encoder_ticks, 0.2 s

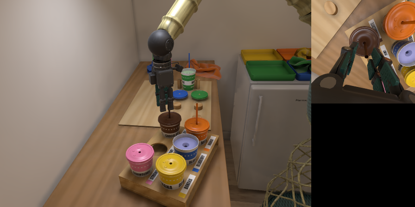R joints 131 1 41 94 -39 -52 27, 724 109 1001, 0 0 -100, -47 88 0, 34. Torso joints 634. Camera 555 854 1438, 23 -84 -49, -97 -22 -8
3542,2057,2512,3121,1604,1454,2361,34,634

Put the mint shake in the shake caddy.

3542,2057,2512,3121,1604,1454,2361,34,634
